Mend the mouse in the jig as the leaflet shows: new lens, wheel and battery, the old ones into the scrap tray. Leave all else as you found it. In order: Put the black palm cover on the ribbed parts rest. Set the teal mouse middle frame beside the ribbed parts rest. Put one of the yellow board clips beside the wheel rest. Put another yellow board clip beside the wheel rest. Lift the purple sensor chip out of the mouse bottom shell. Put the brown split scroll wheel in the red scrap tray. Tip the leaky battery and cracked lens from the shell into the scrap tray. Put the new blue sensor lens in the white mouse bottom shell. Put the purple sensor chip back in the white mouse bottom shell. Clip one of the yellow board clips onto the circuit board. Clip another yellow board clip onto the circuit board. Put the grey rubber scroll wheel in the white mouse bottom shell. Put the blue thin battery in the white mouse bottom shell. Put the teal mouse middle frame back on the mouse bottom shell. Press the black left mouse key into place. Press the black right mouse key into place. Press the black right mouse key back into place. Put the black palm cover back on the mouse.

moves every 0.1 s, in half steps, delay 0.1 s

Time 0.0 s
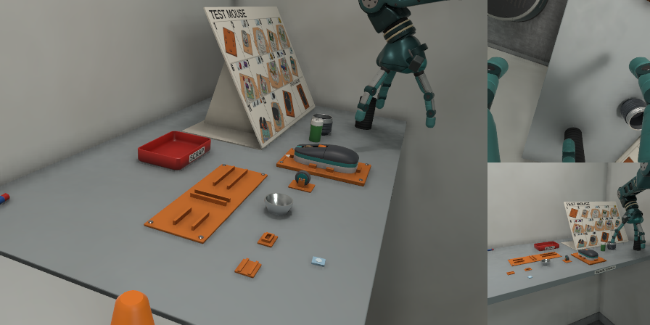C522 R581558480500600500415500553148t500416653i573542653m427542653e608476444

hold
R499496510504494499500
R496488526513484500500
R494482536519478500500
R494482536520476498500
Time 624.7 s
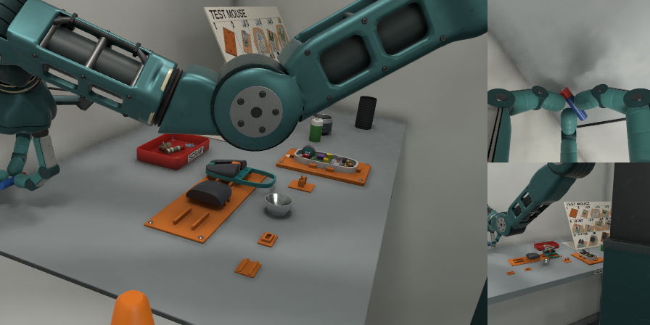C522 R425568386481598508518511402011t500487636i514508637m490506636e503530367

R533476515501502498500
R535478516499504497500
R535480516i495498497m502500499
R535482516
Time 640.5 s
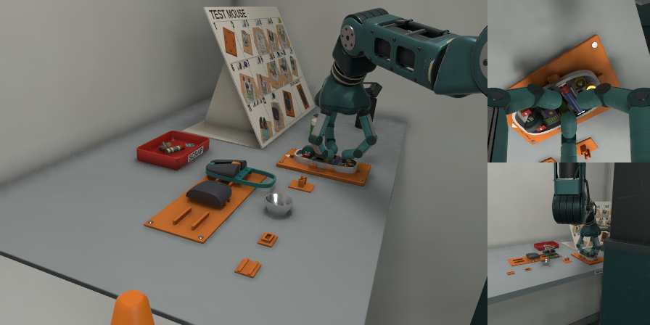C522 R547572443505600498513497401020t500482637i516509637m484509637e573512367

R500496500
R500490500
R498484499499500496500
R496480499496500492500
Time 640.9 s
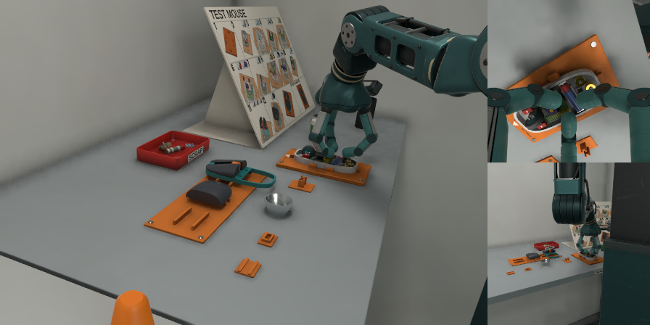C522 R547571443505600498513497401020t500482637i516509637m484509637e573512367

R494480500496500492500
R492482499496500492500
R494488500497500495500
hold
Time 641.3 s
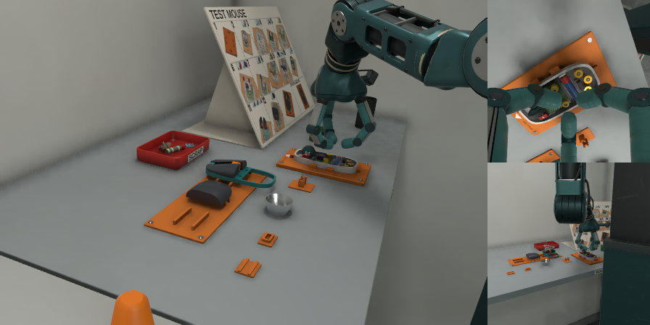C522 R545567443511599495512494401020t500482637i516509637m484509637e572513369

hold
hold
Rt500481508i494496502m500500504
Rm487507506
Ri493496501m487508506
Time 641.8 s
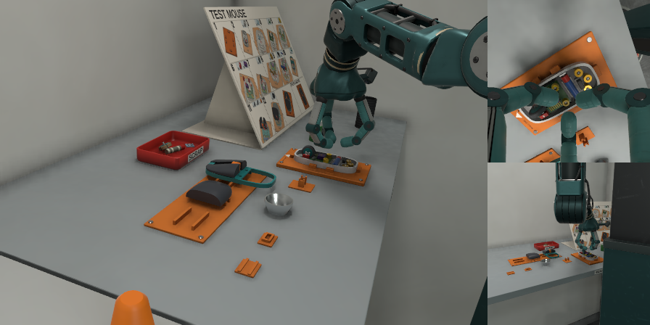C522 R545567443511599495512494401025t500473642i514508638m484509639e572513370

Rt500495502i493496501m487508505
Ri493496501m492505504
Ri493496501m494503504
Ri493496500m495503503
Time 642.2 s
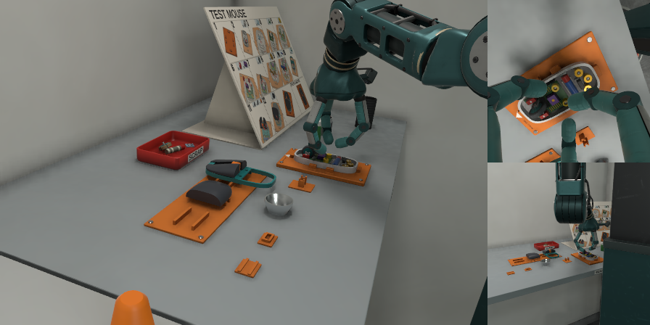C522 R545567443511599495512494401036t500463645i506503640m469518646e572513370

Ri495497501m496503503
Ri497498502m496503503
Ri500500503m496502503
Rt500497502i502501504m496503503
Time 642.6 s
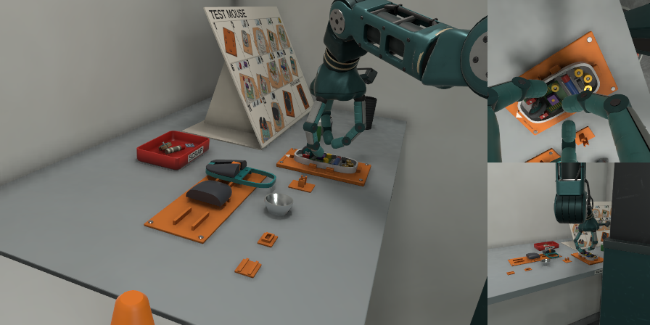C522 R545567443511599495512494401036t500463645i500500642m463521650e572513370

Rt500496504i503502505m496503503
Rt500494504i503502504
Rt500494504i503502504
Rt500494503i503502504
Rt500495502i504502504
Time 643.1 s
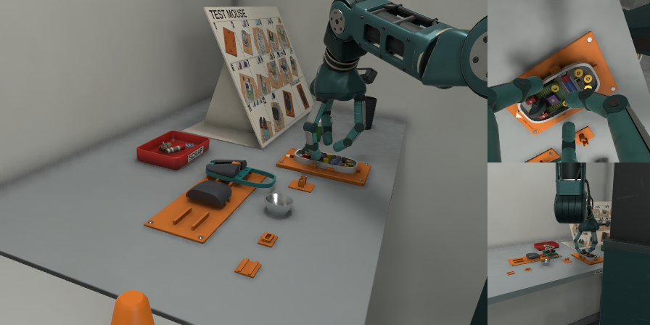C522 R545567443511599495512494401047t500457650i504502648m458524653e572513370

Ri503502503
Ri502501502
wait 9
R499502502
R499506502
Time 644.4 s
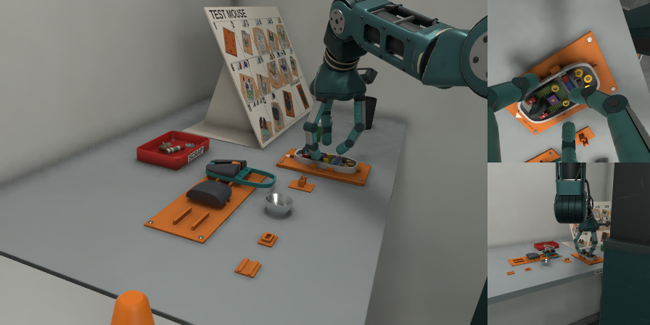C522 R545567443511599495512494401054t500452652i509505652m458524653e572513370

R497510501
R497510501
R500508500
R500506500
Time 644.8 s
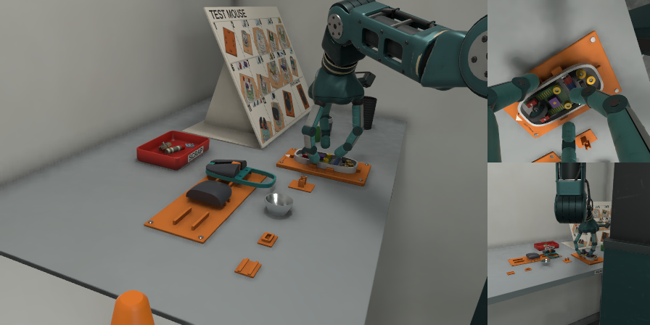C522 R545569443511599495512494401054t500452652i509505652m458524653e572513370

R500506500
hold
R500502500
R500504500
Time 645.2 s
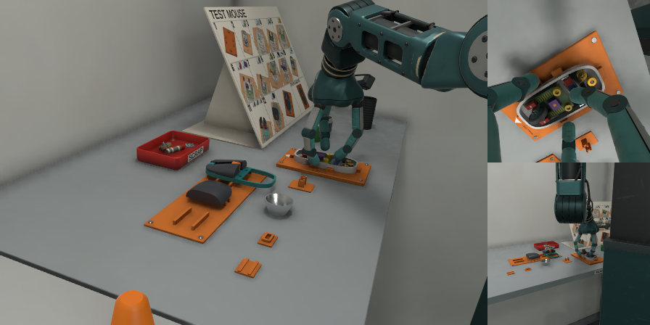C522 R545570443511599495512494401054t500452652i509505652m458524653e572513370

hold
hold
Ri502501501
Ri503502502
Ri504502503
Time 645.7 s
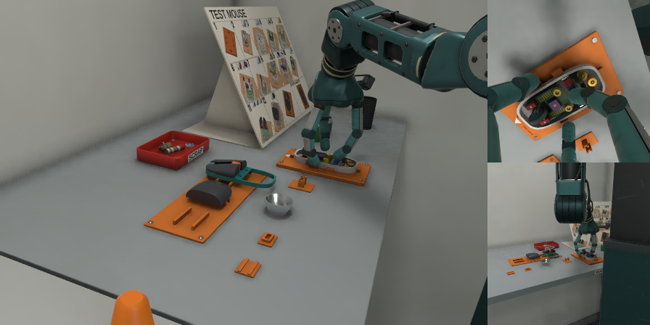C522 R545570443511599495512494401053t500452652i508505652m458524653e572512370

Ri505503503
Ri505503503
hold
hold
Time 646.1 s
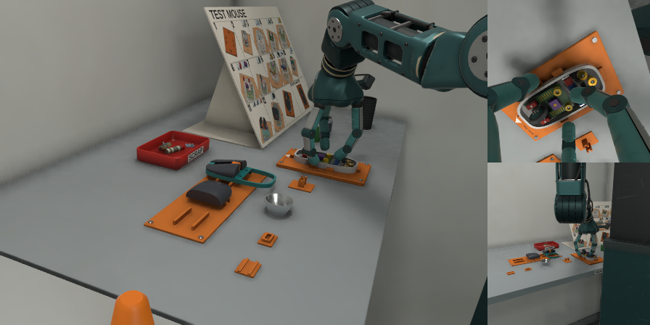C522 R545570443511599495512494401055t500452652i509505653m458524653e572512370

R501504498i503502502
hold
R501504498i502501501
R501502498i501501500
R501498498i501500500
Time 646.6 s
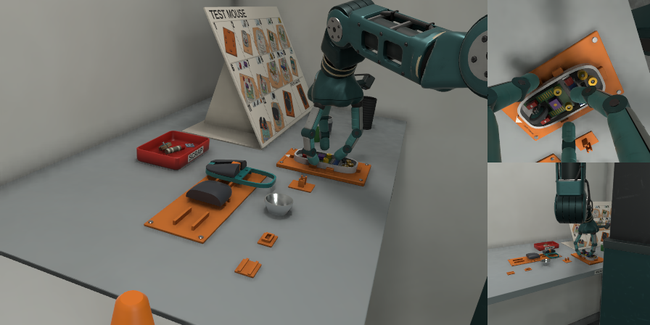C522 R545570443511599495512494401055t500452652i510506653m458524653e572513370

R501492498i500500499
R500488500i499499499
R499482497
R497476497
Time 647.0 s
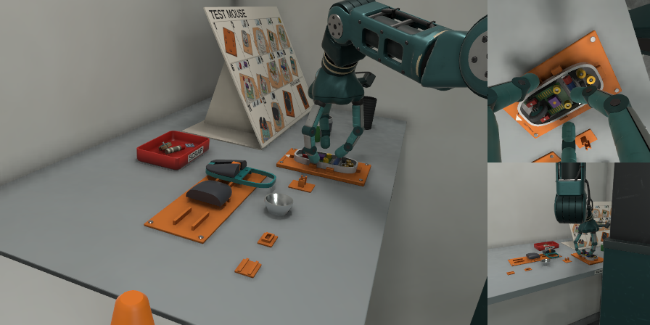C522 R545568443511599495512494401055t500452652i510506652m458524653e572513370

R490474492
R483476488499500497500
R477480486499498497500
R472482484499498497500
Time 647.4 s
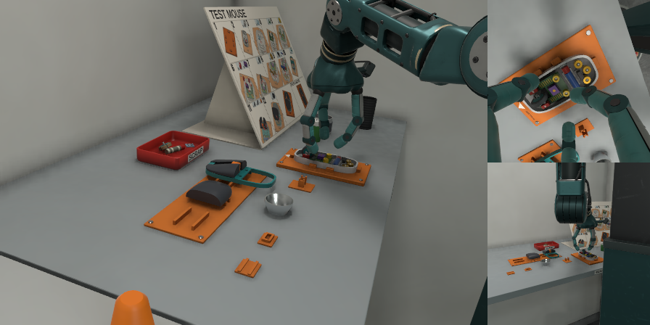C522 R543563441512599495512493401054t500452652i509505652m458524653e572513370

R469484479499498497500
R466488476499498497500
R462492475499498497500
R460496474497500497500
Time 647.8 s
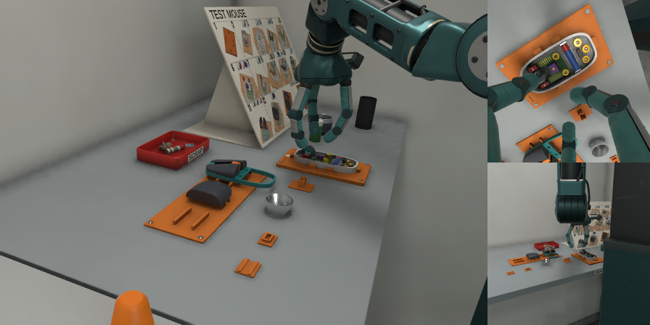C522 R536560437514599495514493401054t500452652i509505652m458524653e571512371

R459498472497500497500
R457498471499498497500
R457498471499498497500
R459500472
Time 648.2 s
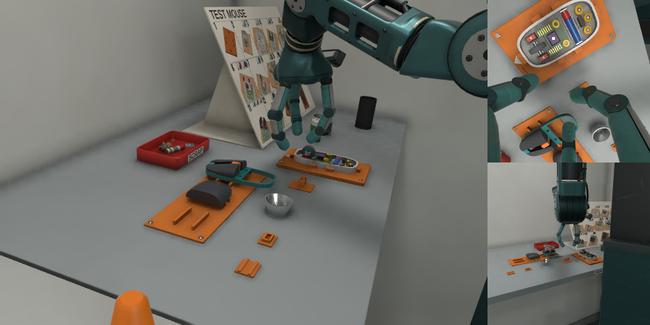C522 R527559431516598494515491401054t500452652i509505652m458524653e568512373

R460502474498498499500
R462504475497498497500
R463506477
R465508478499500497500
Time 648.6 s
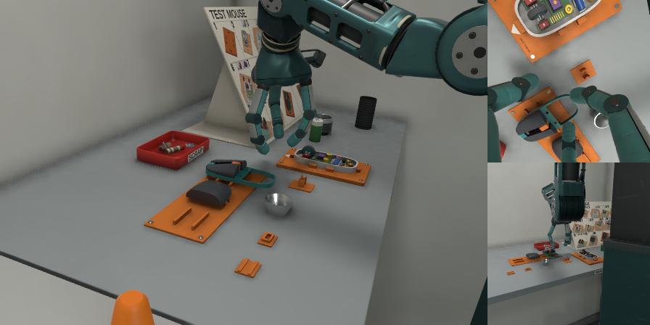C522 R519559425518598493516490402054t500452652i509505652m458524653e564512375

R467508479499498497500
R471512480
R476516484496498499500
R479518487
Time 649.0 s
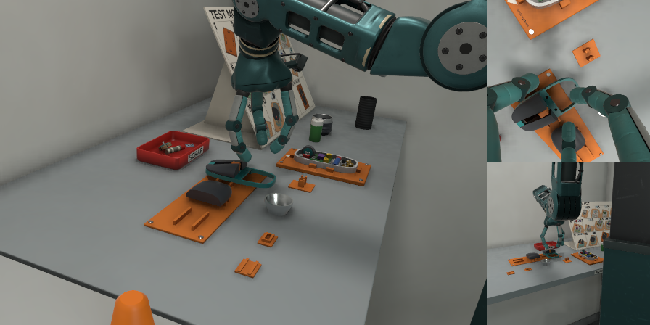C522 R512561420520598493516489402054t500452652i509505652m458524653e560511376

R484522491
R491526495500500500500
R495520496
hold
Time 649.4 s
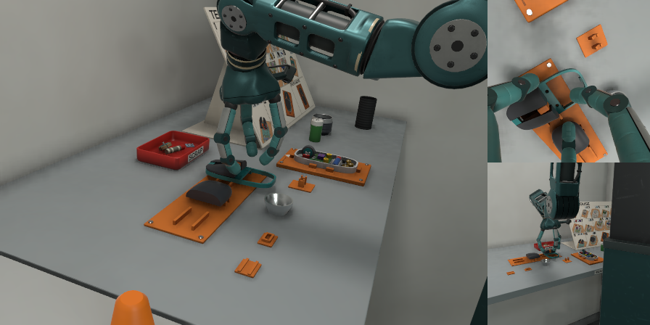C522 R508566418521597491517488402054t500452652i509505652m458524653e558511376

hold
hold
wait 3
Rt500503500m505497499
hold
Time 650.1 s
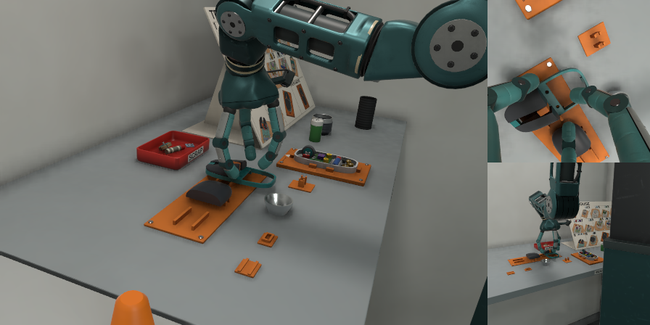C522 R508567418521597491517488402054t500452652i509505652m458524653e558511376

hold
hold
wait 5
R502506501
R502512501
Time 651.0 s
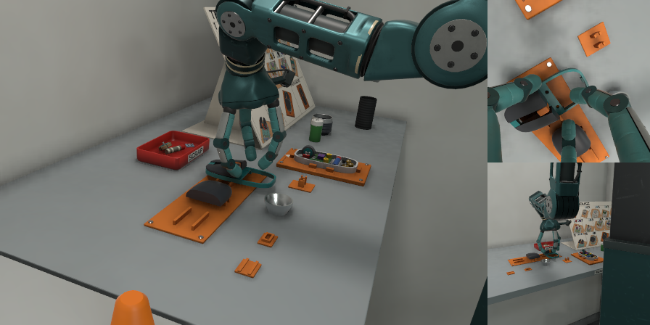C522 R508567418521597491517488402049t500455652i509505652m463521652e558511376

R502514501
R500514500
R500512500
R502510501
